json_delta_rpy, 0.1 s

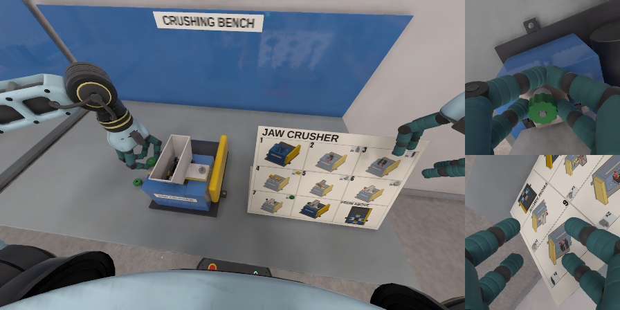R 332 -332 314, 0 -1 -100, 87 49 0, 36, tips 19 -26 131, 19 26 131, -19 26 131, -19 -26 131. L 372 282 179, 0 0 -100, 91 -41 0, 0, tips 19 7 126, 19 -2 124, -19 -18 130, -19 19 130. Camera 128 6 548, 60 5 -80, 9 -100 0

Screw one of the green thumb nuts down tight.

{"left": {"position": {"x": 0.9, "y": -0.5, "z": 0.0}, "rotation": {"roll": 0.0, "pitch": 0.0, "yaw": -3.0}}}
